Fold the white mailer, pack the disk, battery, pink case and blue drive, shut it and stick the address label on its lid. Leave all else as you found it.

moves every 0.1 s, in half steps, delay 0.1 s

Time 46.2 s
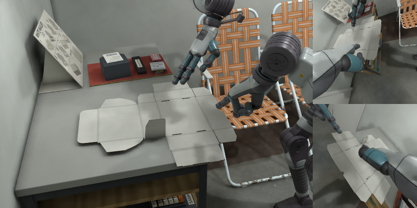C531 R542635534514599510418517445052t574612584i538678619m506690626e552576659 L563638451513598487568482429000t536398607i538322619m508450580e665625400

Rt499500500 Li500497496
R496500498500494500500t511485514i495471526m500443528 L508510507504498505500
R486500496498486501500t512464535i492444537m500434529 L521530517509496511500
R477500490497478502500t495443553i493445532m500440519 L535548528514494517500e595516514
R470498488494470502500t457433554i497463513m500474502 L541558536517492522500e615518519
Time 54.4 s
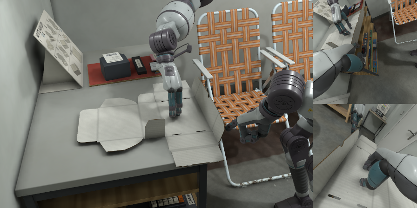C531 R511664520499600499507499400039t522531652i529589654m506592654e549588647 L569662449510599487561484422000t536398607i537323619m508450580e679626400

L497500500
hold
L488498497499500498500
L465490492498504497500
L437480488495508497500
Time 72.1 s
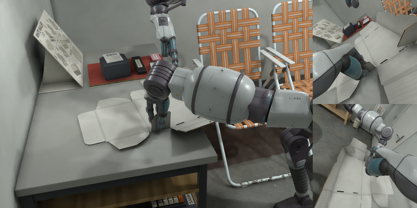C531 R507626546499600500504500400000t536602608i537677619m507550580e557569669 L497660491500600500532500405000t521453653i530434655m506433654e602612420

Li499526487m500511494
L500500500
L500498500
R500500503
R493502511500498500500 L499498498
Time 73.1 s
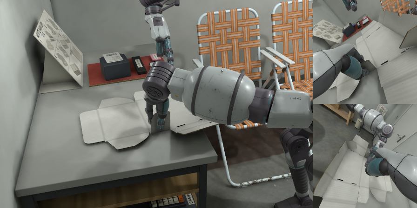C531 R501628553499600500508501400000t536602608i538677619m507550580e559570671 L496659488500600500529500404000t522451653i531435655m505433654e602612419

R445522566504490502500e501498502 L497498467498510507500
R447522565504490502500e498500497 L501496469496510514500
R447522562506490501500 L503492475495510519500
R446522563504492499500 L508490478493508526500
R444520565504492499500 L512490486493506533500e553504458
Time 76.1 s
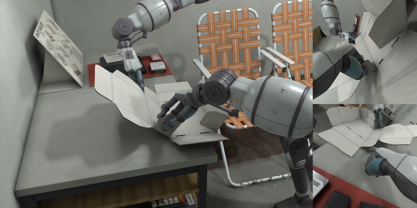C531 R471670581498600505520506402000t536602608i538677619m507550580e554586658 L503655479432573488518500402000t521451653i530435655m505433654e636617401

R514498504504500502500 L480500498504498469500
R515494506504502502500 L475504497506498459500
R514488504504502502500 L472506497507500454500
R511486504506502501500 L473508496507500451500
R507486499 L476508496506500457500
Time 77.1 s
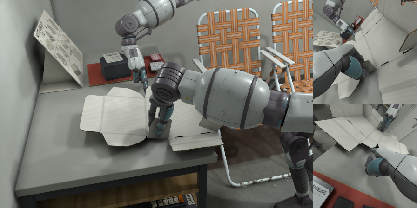C531 R475666581497599512518512402000t536602608i537677620m507550580e556583662 L496658478481598494517498402000t521451653i530436655m505432654e609610412

Ri502505493
Ri501505493 L498500501
Ri501503495 L498500501500498500500
Ri499500499
R500500500i498496504
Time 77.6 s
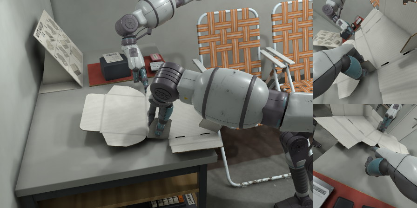C531 R475666581497599512518512402000t536602608i539682614m507550580e556583662 L495658478482598495517498402000t521451653i530436655m505432654e608610413

Ri498492510
R497504500i498492510 L503498500499498506500
R496510501497498500500i500495507e494500492 L508496501498498514500
R490516500493496498500i501497505 L517494499495498529500
R487520500492498499500i503501500 L526492500494498543500
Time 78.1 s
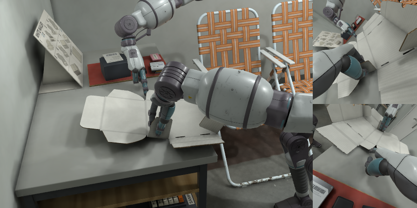C531 R474667581497599511519511402000t536602608i536673625m507550580e555583661 L496657478475597493518498402000t521451653i530436655m505432654e610611411

R488522497490500497500i502504496 L532492502492498555500e595518453
R486516496492500499500i501505494 L538490506492496560500
R486512496490498500500i500505494 L538492506490496561500
R491512495489496499500i500504495 L537498509490498559500
R495512497490496497500i500504495 L529500508493500552500
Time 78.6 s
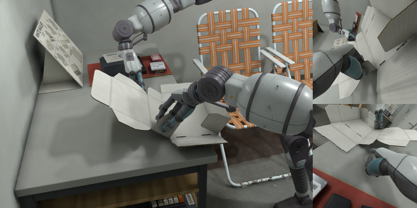C531 R471672580499600502520502402000t536602608i538677620m507550580e554587658 L503655478434574485522499402000t521451653i530436655m505432654e633616401

R499512496492494499500 L522502505494500541500
R503512495493494498500 L515504503495500529500
R505508493493496498500 L508504501
R503502495 L504502499498500507500
hold
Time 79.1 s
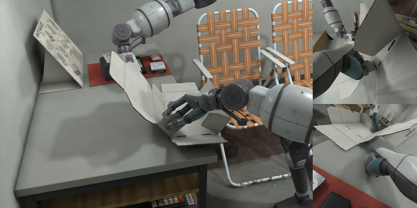C531 R471674578501600495524495403000t536602608i538680617m507550580e554590655 L506654479418554482522501402000t521451653i530436655m505432654e648623401

R502500499500498500500 L500502500500500503500
hold
hold
hold
R522502505500506500500
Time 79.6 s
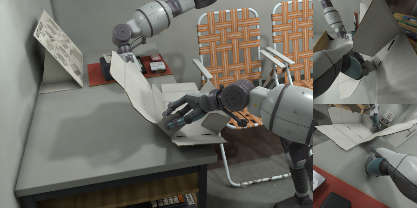C531 R471674578501600495525495403000t536602608i538680616m507550580e554591655 L506654479417553482522501402000t521451653i530436655m505432654e648623402

R547502511500512500500
R562500517500516500500e546488574
R557494514498516501500e542484566
R537496509
Lt507465484i498526487m502513494
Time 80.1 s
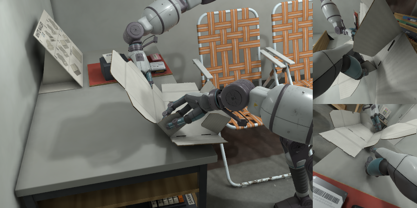C531 R483673581499600495514495401000t536602608i538680616m507550580e562589667 L506654480417553482522501402000t521451653i530436655m505432654e648623402

R502502499
R499502498499500498500
R500500500
Lt503481493i499514494m501506497
Lt500499500i500500501m499500500
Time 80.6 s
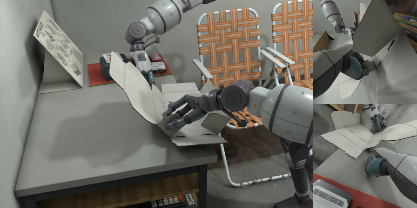C531 R483674581500600495514495401000t536602608i538680616m507550580e563589669 L506654479417553482522501402000t521451653i530436655m506433654e648623402

L500500500t500501500i500499500m500499500
hold
Lt500500499i500498499m500499499
Lt500500499i500499499
Ri500501499 Lt500504500i500495500m500495500
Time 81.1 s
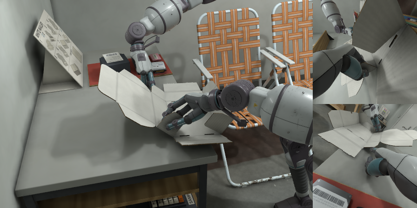C531 R483674581500600495514495401000t536602608i538680616m507550580e563589669 L506654479417553482522501402002t521454653i530433655m505430654e648624402

Ri500502497 Lt501508500i500490500m500491500
Ri500504495 Lt501511500i500488500m500489500
Ri500503496 Lt500511500i500487500m500489500
Ri500501499 Lt500510500i500488500m500490500
Ri500496505 Lt500510500i500489500m501490500
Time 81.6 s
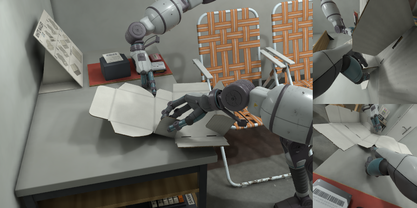C531 R483674581500600495514495401000t536602608i538683612m507550580e563589669 L506654479417553482522501402028t521466653i530419654m505417654e649624402

Lt500510500i499490500m500490500
Ri500496505 Lm500494500
hold
hold
hold
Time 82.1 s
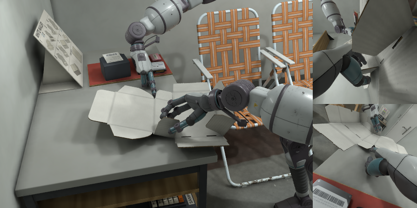C531 R483674581500600494514495401000t536602608i538678619m507550580e563589669 L506654479417553482522501402050t521477653i529407654m505407654e649624402

hold
L500498500
hold
L510488503
L528470506
L543446512500500497500
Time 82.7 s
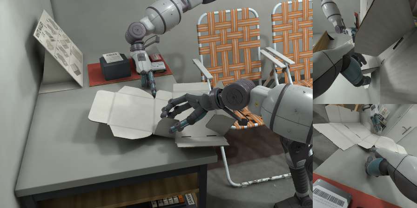C531 R483674581500600494514495401000t536602608i538678619m507550580e563589669 L507653480417553482522501402050t521477653i529407654m505407654e649623401

L549430517501502492500
L538430526502502480500
L519442536507502464500
L502454547509504447500
L493462552512506434500
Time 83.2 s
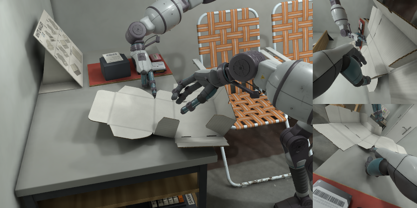C531 R484674581500600495514495401000t536602608i538678619m507550580e563589669 L517638486427567485521500402050t521477653i529407654m505407654e646617398

L494478553512506429500
L497504551513506426500
L500534546513506426500
L500556536512504432500
L500576526509504444500
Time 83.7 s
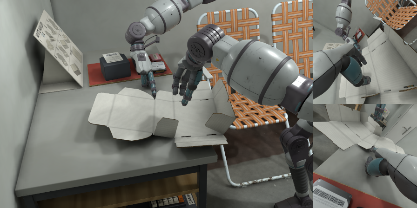C531 R483674581500600495514495401000t536602608i538678619m507550580e563589669 L519641499483598497515500401050t521477653i529407654m505407654e615612409

L500590516507502464500
L503594508502500480500
L501582502
L499560498500500500500
L500546500
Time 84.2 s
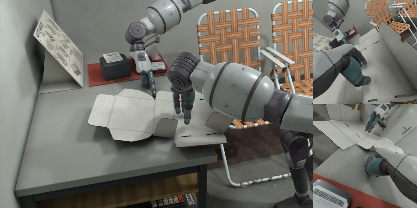C531 R483674581500600495514495401000t536602608i538678619m507550580e563589669 L519662501500600500514500401050t521477653i529407654m505407654e612619417

L500530500
hold
hold
Ri500499500 Lt500499500i501499500
hold
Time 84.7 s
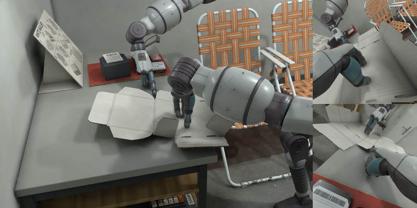C531 R484674581500600494514494401000t536602608i538677620m507550580e563589669 L519663501500600500514500401050t521478653i530408654m505407654e612619417

R496500498500498500500 Li501498500
R483502495500486500500i500501500 Li500498501
R471504490500472500500i500501500 Lt500498500
R469504484500466500500 Lm501500501
R474502483502464499500
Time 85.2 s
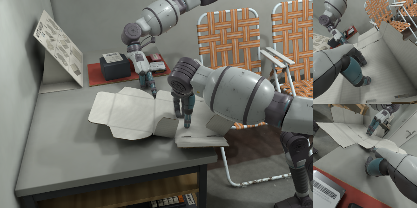C531 R481674579500600494526494404000t536602608i537677620m507550580e560590664 L519663501500600500514500401051t522478653i530408654m506407654e612619417

R479498483502464499500i502500499
R484492482503464500500i504502497e461492441 Lt499498501
R488484482503468500500i504503496
R495480484503474500500i504502496 Li500497501m499500500
R507486492i502501498 Lt499498500
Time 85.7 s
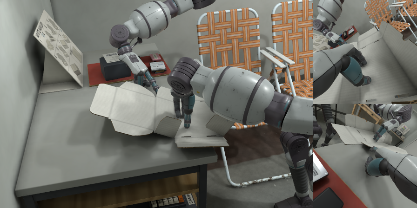C531 R477672575502600495552494415000t536602608i539678618m507550580e551590650 L519663501500600500514500401050t522477654i530407655m506407655e612619417

R518492504500500500500i499500500
R530498515500514500500i496499502
R537504521500524500500i494498504
R543510525499530498500i495497505e547494575
R537510524499530498500i498497504
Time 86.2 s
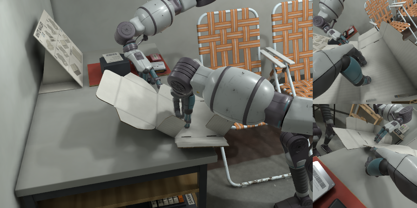C531 R484671578501600496546496411000t536602608i535677620m507550580e555589657 L519663501500600500514500401050t522477654i530407655m505407655e612619417

R522508515499520498500i502498502
R508506507i507505493
Ri510504493 Lt499498499i500497500
R497502500i511504493 Li500496500
Ri507503494
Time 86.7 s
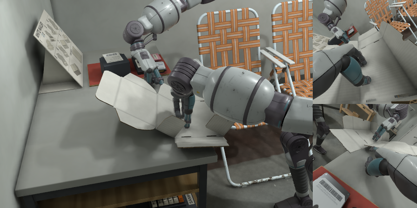C531 R488671580501600495535495406000t536602608i541678618m507550580e561588666 L519663501500600500514500401050t522477653i530407655m505407655e612619417

Ri501503497 Lm501500500
Ri492501501 Lt498498500
Ri485496507
R514484502507508502500i485494508
R539458505515518506500i486490510
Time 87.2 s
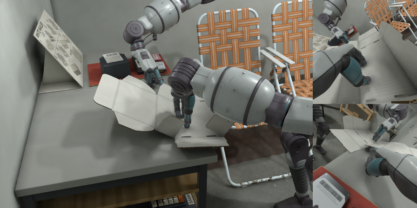C531 R489671580501600497533496406000t536602608i532677621m507550580e562587668 L519663501500600500514500401050t522477653i530407654m506407654e613619417

R558434500523528507500i495497503
R564426490528532506500i507505494
R549432469529534505500i514505494e503446523
R529442449527532502500i515505494e479456493
R512460434523528500500i515504493
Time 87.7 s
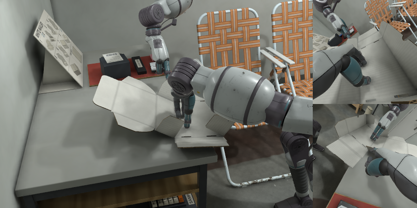C531 R501655579497598518509518402000t536602608i536676621m507550580e567576678 L519663501500600500514500401050t521477653i530407654m506407654e613619417

R504474428519526498500i513505491 L500520500t499498501m499500500
R498494427516522498500i507505492
R495512430514520499500i496503496 Li501497501
R494528441512516498500i486500503
R497536454510512500500i485496507e470510452 Lt499499500
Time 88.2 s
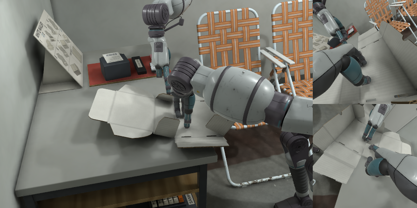C531 R502652562503594533490534406000t536602608i546681613m507550580e556574666 L519663501500600500514500401050t521477654i530407654m505407654e612619417

R498538468507508499500i485496507e479508463
R500536477506506501500i487491510
R500528487504504499500i493491509
Ri503493507
Ri514500499 Lt499500499
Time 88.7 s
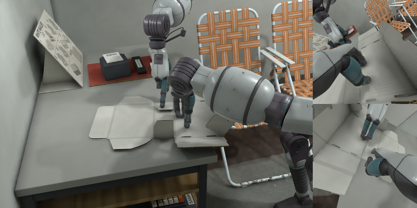C531 R503659555506592538484538409000t536602608i527673624m507550580e551576657 L519663501500600500514500401050t521477654i530407655m505407654e612619417

Ri514504495
R501496504i515506492
R502474506i515507489 Li500496501
R503448513503498500500i511506491
R507428522i501503497
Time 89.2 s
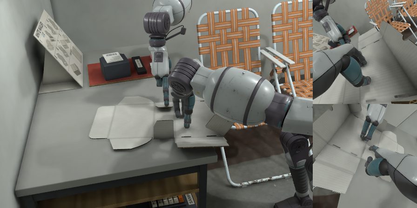C531 R503654557506592538484538409000t536602608i549681612m507550580e551574659 L519663501500600501514501401050t521477653i530407655m505407654e613620417

R512420531i491499504e514458537
R513420533499498498500i489496508
R520444532494496499500i492495507
R530474528490492500500i496498503
R541512523484488500500i498499501 Lt499499501
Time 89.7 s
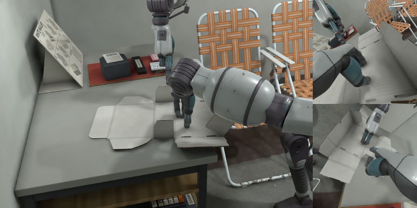C531 R508638564504593536486536408000t536602608i539678619m507550580e555568667 L519663501500600501514501401050t521477653i530407655m505407654e613620417

R549538517480484501500
R543556512482484499500
R528564506487488500500e526522523
R507572499492494499500e511522504
R493580495e500528490 Li501495500
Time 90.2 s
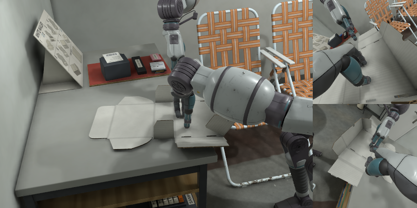C531 R517649567499597523497523403000t536602608i537678619m507550580e565572677 L519663501500600500514500401050t521477654i530407655m505407654e613620417

R485578494e492528483
R483568495e492528483
R486544496
hold
Lm501500500
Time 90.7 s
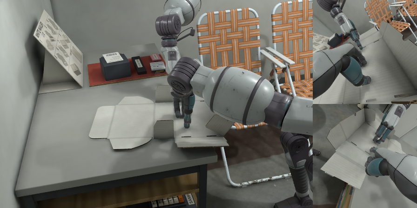C531 R515664565500598522497522403000t536602608i537678619m507550580e564578674 L519663501500600500514500401050t521477654i530407654m505407654e612619417

hold
hold
L502502499500500500500
R496502501 L503486498t499500499
R487500500 L500478497
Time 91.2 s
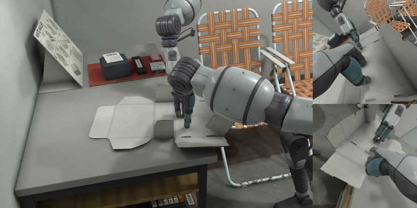C531 R515665565500598522497522402000t536602608i537678619m507550580e564578674 L520663501500600499514499401051t521476654i530404655m506407654e612619417

R480496501 L499478498t501501500i500502500
R474496500 L498490504500498500500i499504500
R469498499500498500500 L495500507500494500500
R460500498500492500500 L493502511500492500500
R452502497500488500500 L492500512500490500500
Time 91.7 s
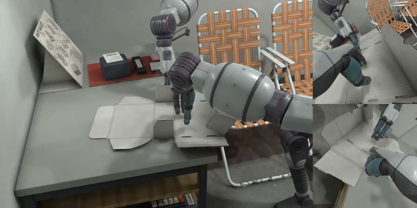C531 R507663565499598522499522402000t536602608i538678619m507550580e562579671 L519659502500600499518499402050t521477653i530407655m506407654e612619417

R445500498500484500500i500499500 L490498513500490500500
R442500498500484500500e471498464 L492500512501488502500
R442498498501484502500 L492502509501490502500
R442498498501484502500i500501500 L495504507500492500500
R446500497502484499500 L495514504
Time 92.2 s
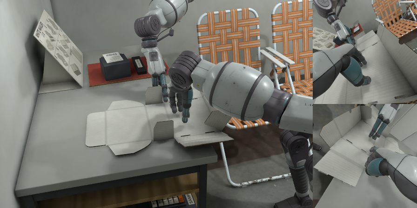C531 R494663565496598522511522403000t536602608i538677619m507550580e556579665 L517659505500600500525500403050t521477653i530407655m506407654e612619418

R455498498500486500500 L498526501
R484488505501492502500 L502530499
R514470517 L503524498
R531440529 L504516499
R533420538e525458551
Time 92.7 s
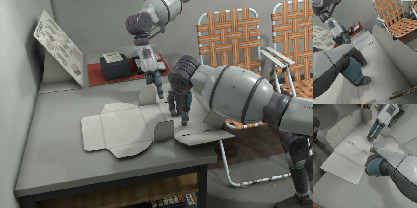C531 R491657567494597522519522404000t536602608i538678620m507550580e555578663 L516663505499600500527500404050t521477653i529407655m506407654e612621419

R539420546499506498500e534454562 Li501500500
R554434552499512498500 Lt501500500
R582458558499522498500
R606474559496530498500
R625492561496536498500e605474600 L504516499
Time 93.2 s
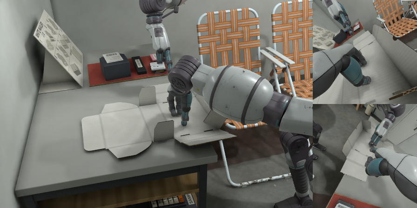C531 R508642580497598521506521402000t536602608i538678620m507550580e570569683 L516663505500600500527500404050t521477653i530407654m506407654e612621419

R631500562496538498500e614468596
R631504559496538498500e619464589
R626504556496536498500
R608502547496532498500
R584498535496526498500
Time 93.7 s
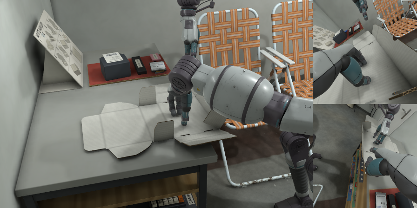C531 R537643594502598518477518404000t536602608i538678620m507550580e593562701 L516663505499600500527500404050t521477653i530407654m506407654e612621419

R548498518 Lt501500500
R517500505499506498500
hold
hold
hold
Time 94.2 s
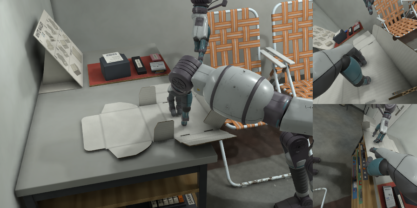C531 R546642597504599516468517407000t536602608i538678620m507550580e605558707 L516663505499600500527500404050t521477653i530407654m506407654e612621418

hold
R508526501500498500500 Lt502500500
R518552501500496500500
R524574499500494500500
R518576496
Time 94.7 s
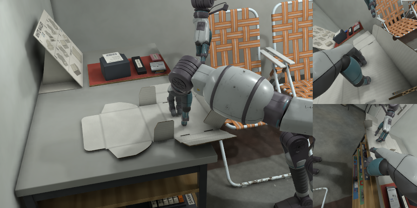C531 R549651597504599517470517406000t536602608i538678620m507550580e605560707 L516663505499600500527500404050t521477653i530407654m506407654e612621418

R497576487500498500500
R475566479500498500500 Lt502500501
R463544479502498499500
R458514482502496499500e459512477 Li501501501
R444478481504492499500
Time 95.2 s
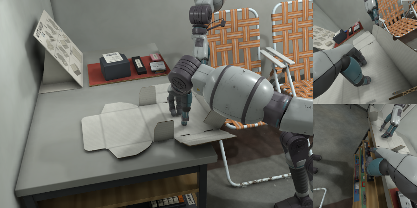C531 R545664593505598517472518406000t536602608i538678620m507550580e598567703 L516663505500600500527500404050t521477653i530407654m506407654e612621418

R428452473510488500500
R421446455516484498500i500501498
R424452440518482496500i500504494
R443458422519482495500
R466464412520484497500i499505492e396506411 Lt501499500i500499500
